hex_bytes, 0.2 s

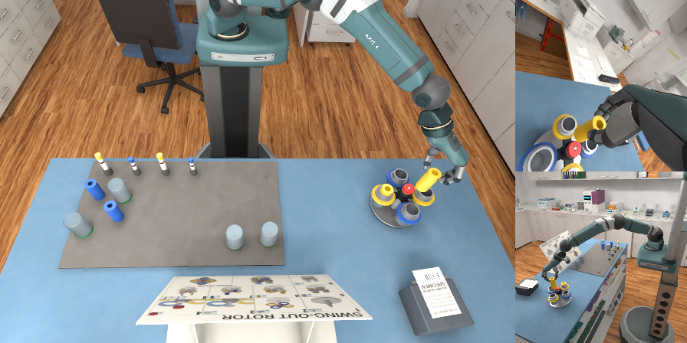R 497 648 455, 2 100 -1, 72 -3 -70, 26, tips 15 26 124, 21 65 125, 4 68 125. Base. Camera 862, 3 83 56, 100 -4 0

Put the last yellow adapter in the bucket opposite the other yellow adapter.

9088A68D6803814797E1B800800800800800800800800800800800800
